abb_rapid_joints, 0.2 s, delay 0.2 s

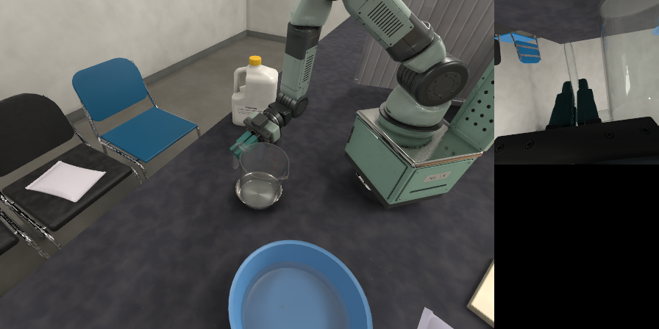R joints 12 47 -10 132 -49 -76 1, 498 -52 210, 83 45 -32, -50 86 -8, 9. Camera 593 459 651, -17 -71 -69, -97 23 0
MoveAbsJ [12.3,47.2,-10.0,132.3,-49.1,-76.4,0.7], vmax, fine, tool0;
g_MoveTo 9.3;

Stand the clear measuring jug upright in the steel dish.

MoveAbsJ [20.5,53.7,-12.3,127.2,-59.6,-80.2,5.8], vmax, fine, tool0;
g_MoveTo 0.0;
